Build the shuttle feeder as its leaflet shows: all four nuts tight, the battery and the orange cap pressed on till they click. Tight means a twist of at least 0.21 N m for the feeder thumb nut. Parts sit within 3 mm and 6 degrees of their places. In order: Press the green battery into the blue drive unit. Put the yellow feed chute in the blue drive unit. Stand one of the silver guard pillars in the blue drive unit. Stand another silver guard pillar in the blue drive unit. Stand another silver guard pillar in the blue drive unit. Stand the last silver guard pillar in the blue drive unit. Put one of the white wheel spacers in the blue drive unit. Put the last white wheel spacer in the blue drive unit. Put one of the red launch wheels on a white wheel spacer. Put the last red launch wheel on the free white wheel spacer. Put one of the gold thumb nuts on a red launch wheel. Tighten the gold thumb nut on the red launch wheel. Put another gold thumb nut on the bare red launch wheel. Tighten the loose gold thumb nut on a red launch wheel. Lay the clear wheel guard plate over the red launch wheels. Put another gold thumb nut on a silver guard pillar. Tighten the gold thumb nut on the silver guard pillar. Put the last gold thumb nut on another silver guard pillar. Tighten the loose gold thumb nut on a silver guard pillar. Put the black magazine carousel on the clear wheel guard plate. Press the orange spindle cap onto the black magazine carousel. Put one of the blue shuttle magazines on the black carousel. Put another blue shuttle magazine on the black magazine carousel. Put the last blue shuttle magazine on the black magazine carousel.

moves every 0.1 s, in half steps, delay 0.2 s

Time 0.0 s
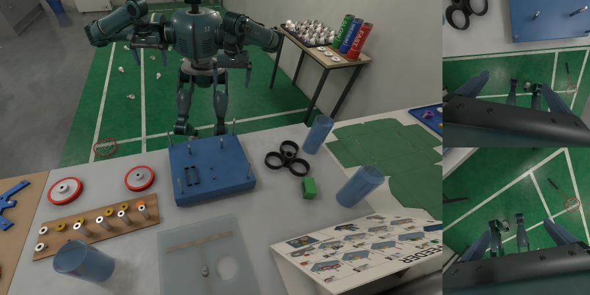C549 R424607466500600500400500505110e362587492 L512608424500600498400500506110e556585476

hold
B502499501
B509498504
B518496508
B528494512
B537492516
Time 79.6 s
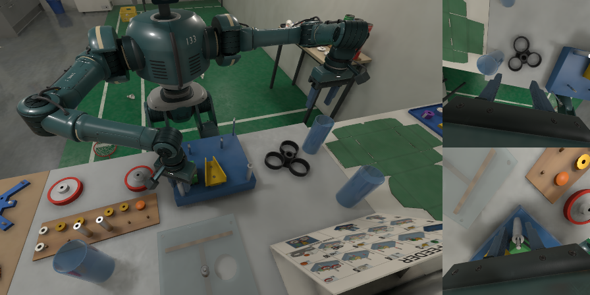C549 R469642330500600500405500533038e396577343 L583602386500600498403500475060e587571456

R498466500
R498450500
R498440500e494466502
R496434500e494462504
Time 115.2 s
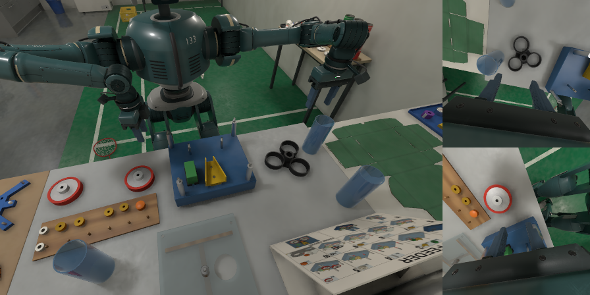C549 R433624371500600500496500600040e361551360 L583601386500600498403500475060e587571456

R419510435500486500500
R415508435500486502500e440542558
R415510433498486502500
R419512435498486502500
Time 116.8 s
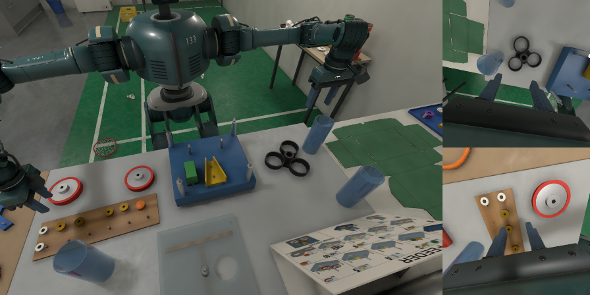C549 R369642316500600500466500594040e334574382 L583602386500600498403500475060e587571456

R462544461498496502500
R477546473
R489546486
R496546496
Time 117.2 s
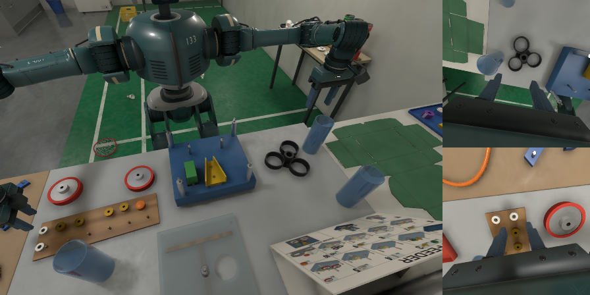C549 R357650306500600500462500593040e338574375 L583602386500600498403500475060e587571456

R500544500500500500500e504518492
R500540500
R500534500
R500528500
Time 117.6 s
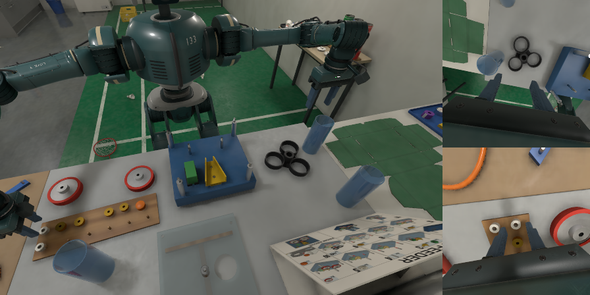C549 R356661304500600500462500593040e341577372 L583602386500600498403500475060e587571456

R500526500
R502524498
R502518498
R502510498
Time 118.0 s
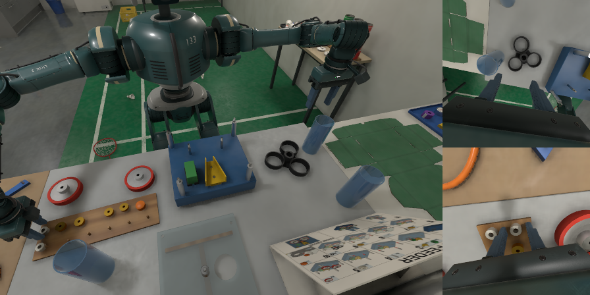C549 R356666304500600500462500593040e342579371 L583602386500600498403500475060e587571456

hold
R500504500
hold
hold
R502504500500500500460
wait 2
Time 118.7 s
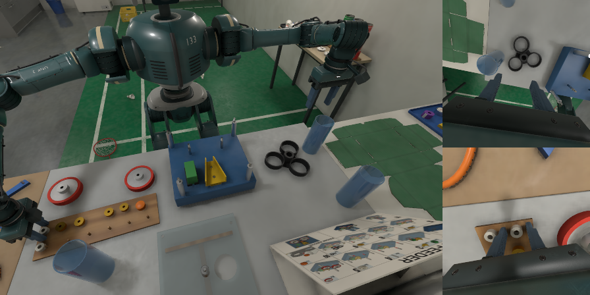C549 R356668304500600500462500593040e343580369 L583602386500600498403500475060e587571456

hold
hold
hold
hold
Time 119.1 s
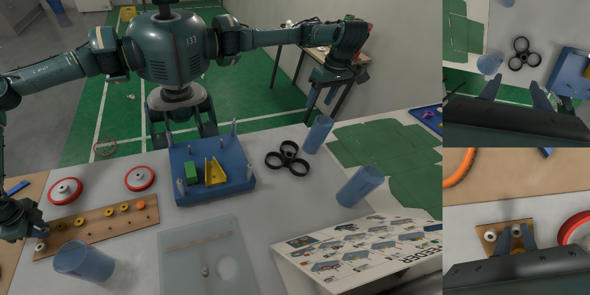C549 R356668304500600500462500593023e343580369 L583602386500600498403500475060e587571456

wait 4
R498496500
R498484500
R500466498
R502450498
R504430500
R504412502
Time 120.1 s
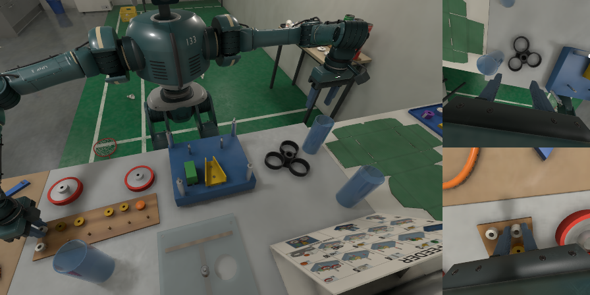C549 R356665304500600500462500593023e342579371 L583602386500600498403500475060e587571456

R506398500
R508398500
R514402503
R520412511
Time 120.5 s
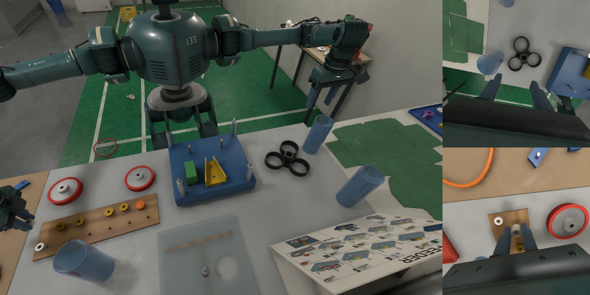C549 R357648304500600499462501593023e339576375 L583601386500600498403500475060e587571456

R535430521
R551452530
R570476539e496490508
R582490547
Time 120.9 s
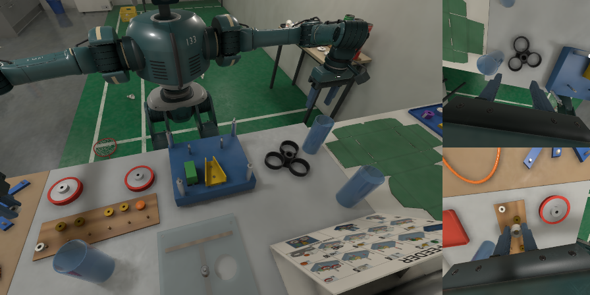C549 R362629306500600499462501593023e337573377 L583602386500600498403500475060e587571456

R590498551
R592502550
R594500548
R594496548
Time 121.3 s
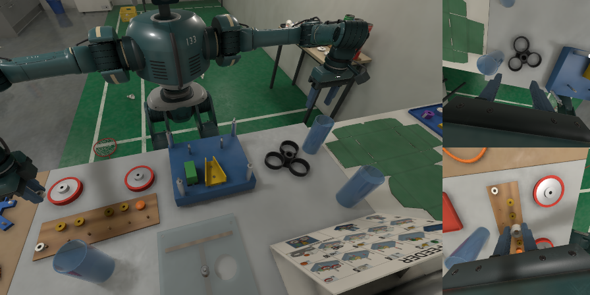C549 R376626314499600499462500593023e337572378 L583602386500600498403500475060e587571456

R592494548
R590496549e525478471
R592500548
R596504548
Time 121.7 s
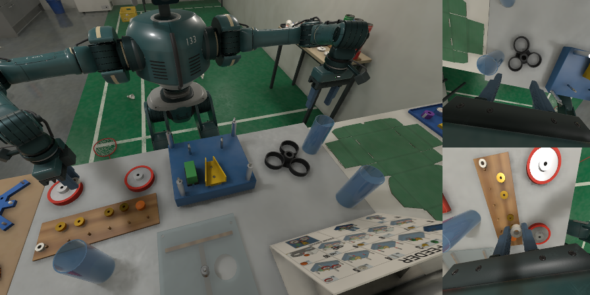C549 R395625324499600499462500593023e340570374 L583602386501600498403500475060e587571456

R598504550
R596502550
R594498548e562472454
R592496546
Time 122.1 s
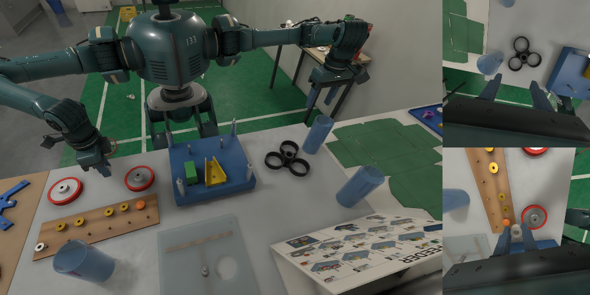C549 R417625336499600499462500593023e348565365 L583602386501600498403500475060e587571456

R592496548
R594498552
R592498554
R590496553e593476468
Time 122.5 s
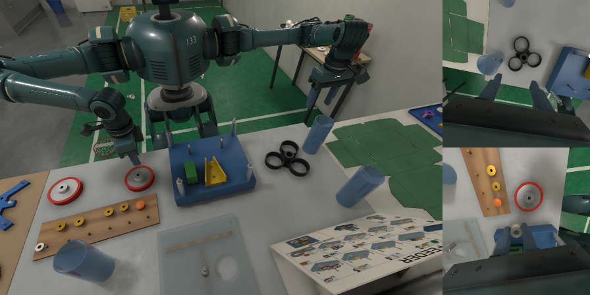C549 R437625346499600499462500593023e363560355 L583602386501600498403500475060e587571456

R590496551e597476476
R590496551e601480480
R592496554e604488486
R596496554e608488494
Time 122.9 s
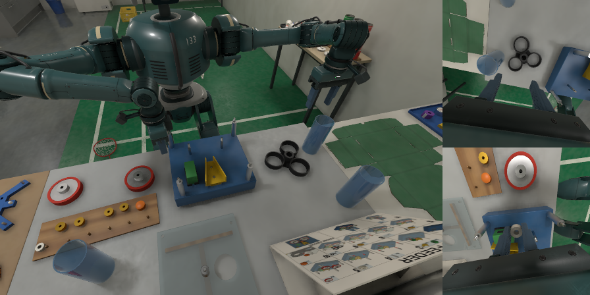C549 R456624357499600499462500593023e383555348 L583602386501600498403500475060e587571456

R596496552
R594494550
R592498548
R592502548
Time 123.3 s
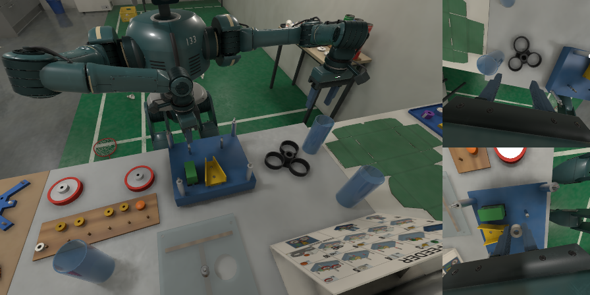C549 R476623369499600500462500593023e406553347 L583602386501600499403500475060e587571456

R584506545
R573508537
R553514524
R533522515
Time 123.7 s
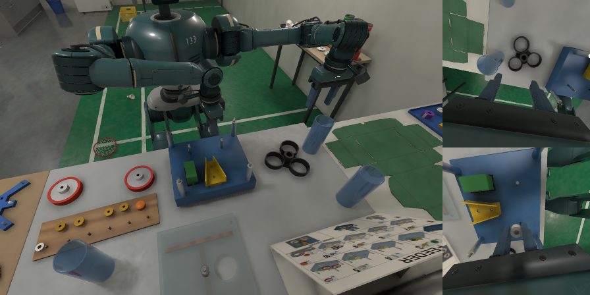C549 R495624379499600500462500593023e427554351 L583602386501600498403500475060e587571456

R514528507
R504528502
R498528498
R498524500
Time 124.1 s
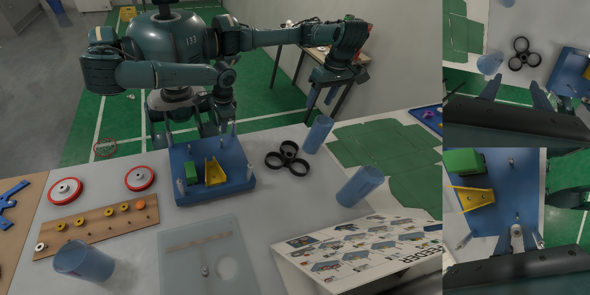C549 R503627383499600500462500593023e436557354 L583602386501600498403500475060e587571456

R498520502
R500518502
R500514500
R500508500
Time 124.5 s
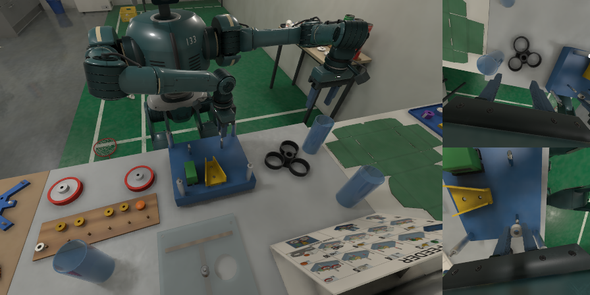C549 R502633383500600500462500593023e436559354 L583602386500600498403500475060e587571456

hold
hold
hold
R500502500
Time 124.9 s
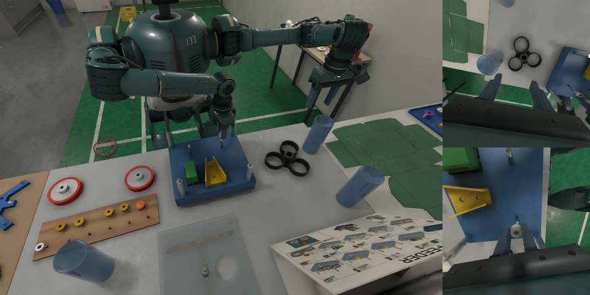C549 R502635383500600500462500593023e437560353 L583602386500600498403500475060e587571456

R498504500
R498504500
R498506500
R500506502
R500506502
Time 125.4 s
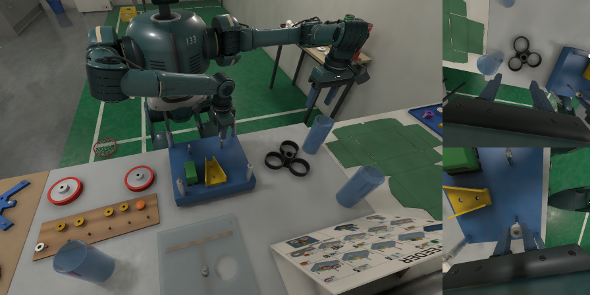C549 R502636383500600500462500593023e437561353 L583602386500600498403500475060e587571456

R500506502
R498506500
R498506500
R500506502
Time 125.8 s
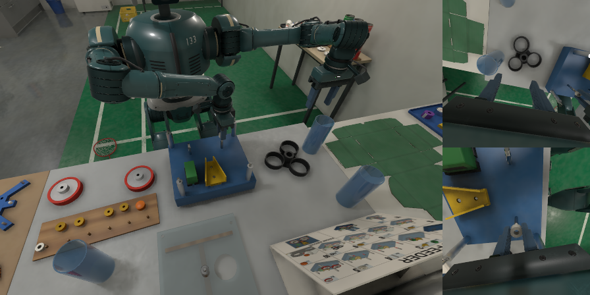C549 R502637384500600500462500593023e437561353 L583602386500600498403500475060e587571456

R500506502
hold
hold
hold
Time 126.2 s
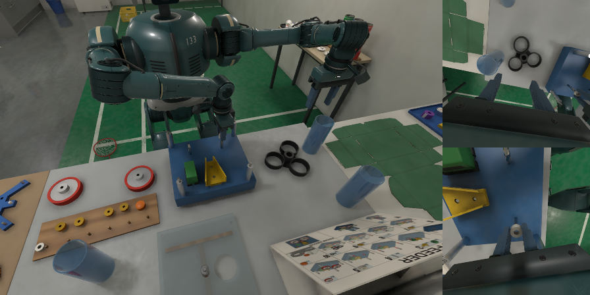C549 R502638384500600500462500593023e437562353 L583602386500600498403500475060e587571456

R500500498
R500502498
R500504498
R500504498
R500506498
R500506498
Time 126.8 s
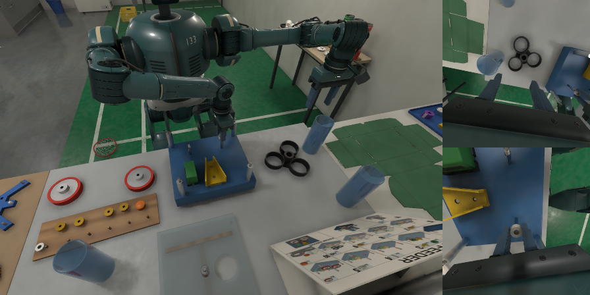C549 R502639383500600500462500593023e437562353 L583602386500600498403500475060e587571456

R500506498
R500506498e502496502
hold
R500504500
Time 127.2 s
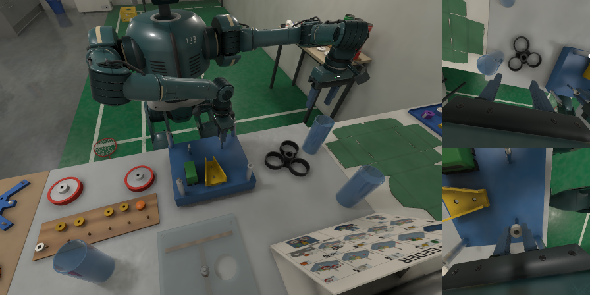C549 R502640383500600500462500593023e437563353 L583602386500600498403500475060e587571456

hold
hold
R498502500
hold
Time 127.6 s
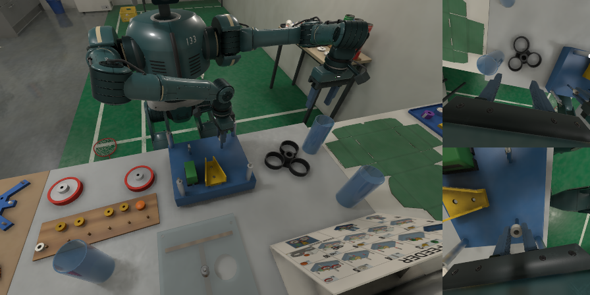C549 R502641383500600500462500593023e438562353 L583602386500600498403500475060e587571456

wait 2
R500502500
R500504500
R500506502
R500506502
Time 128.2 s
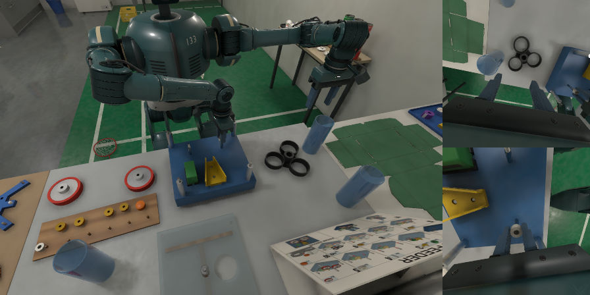C549 R502641383500600500462500593023e437563353 L583602386500600498403500475060e587571456

R500506502
R500504500
R500504500
R502504500
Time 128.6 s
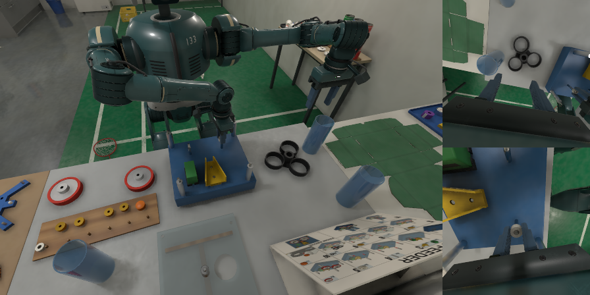C549 R502642384500600500462500593023e438563353 L583602386500600498403500475060e587571456

R500506500
hold
R498504500
hold
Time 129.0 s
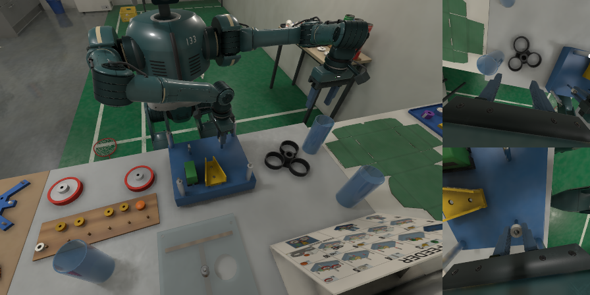C549 R502643384500600500462500593023e438564353 L583602386500600498403500475060e587571456

hold
hold
R500506500
R500512502
R498518502
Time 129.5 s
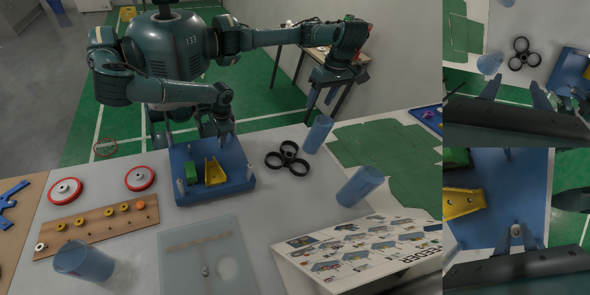C549 R502644384500600500462500593023e438564353 L583602386500600498403500475060e587571456

R496524500
R498528500
R498528500
R498528500
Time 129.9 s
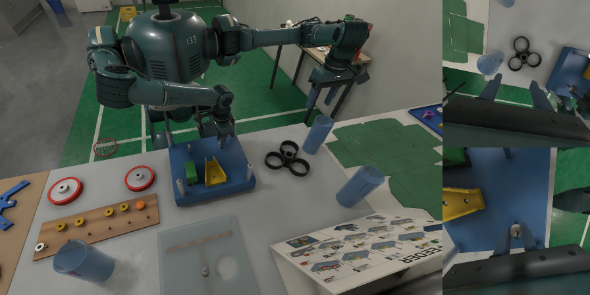C549 R502647384500600499462501593023e439566353 L583602386500600498403500475060e587571456

R496526500
R496520500
R496512500
R496506500
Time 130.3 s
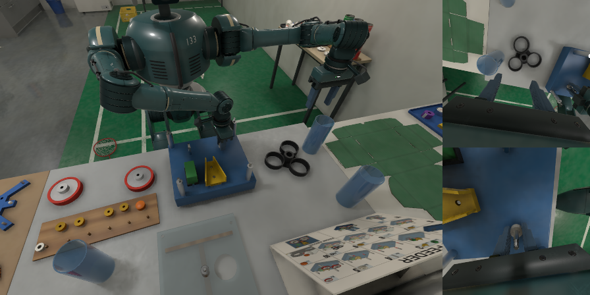C549 R502653384500600500462500593023e440569353 L583602386500600498403500475060e587571456

hold
hold
R496502500500500502517
hold
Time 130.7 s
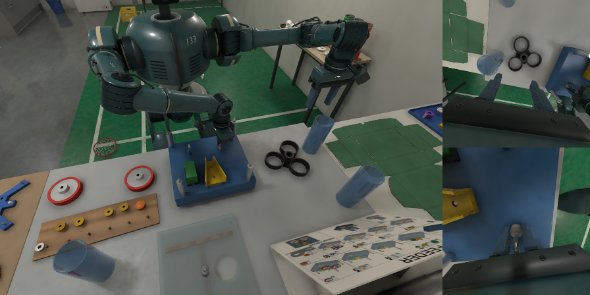C549 R502654384500600500462500593023e440570353 L583602386500600498403500475060e587571456

hold
hold
R502492500
R502482500
